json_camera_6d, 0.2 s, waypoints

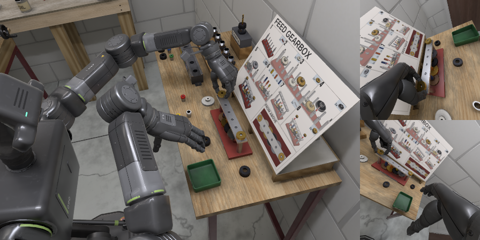R -6 66 711, 10 66 74, 98 -17 2, 96, tips 15 -12 123, 21 106 124, 4 106 125, -13 107 122, -28 104 102. L 152 -97 969, 9 66 74, -69 -50 53, 13, tips 15 -27 124, 15 -66 125, 7 -44 72, -10 -40 64, -21 -40 58. Base. Camera 782, -10 -66 -74
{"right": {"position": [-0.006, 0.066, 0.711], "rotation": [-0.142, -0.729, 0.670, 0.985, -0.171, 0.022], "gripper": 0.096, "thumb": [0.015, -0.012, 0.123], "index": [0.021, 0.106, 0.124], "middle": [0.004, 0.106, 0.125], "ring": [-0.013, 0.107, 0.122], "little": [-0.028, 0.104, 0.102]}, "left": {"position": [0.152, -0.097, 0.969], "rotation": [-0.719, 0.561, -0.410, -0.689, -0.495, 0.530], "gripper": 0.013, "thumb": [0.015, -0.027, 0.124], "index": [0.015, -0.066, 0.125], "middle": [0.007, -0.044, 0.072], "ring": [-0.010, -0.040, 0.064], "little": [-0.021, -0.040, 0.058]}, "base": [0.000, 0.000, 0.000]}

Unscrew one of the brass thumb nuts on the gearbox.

{"right": {"position": [-0.006, 0.066, 0.711], "rotation": [-0.142, -0.729, 0.669, 0.985, -0.172, 0.022], "gripper": 0.096, "thumb": [0.015, -0.012, 0.123], "index": [0.021, 0.106, 0.124], "middle": [0.004, 0.106, 0.125], "ring": [-0.013, 0.107, 0.122], "little": [-0.028, 0.104, 0.102]}, "left": {"position": [0.152, -0.098, 0.969], "rotation": [-0.416, 0.709, -0.569, -0.904, -0.252, 0.346], "gripper": 0.000, "thumb": [0.017, -0.040, 0.121], "index": [0.017, -0.052, 0.121], "middle": [0.007, -0.044, 0.069], "ring": [-0.010, -0.040, 0.061], "little": [-0.021, -0.040, 0.056]}, "base": [0.000, 0.000, 0.000]}
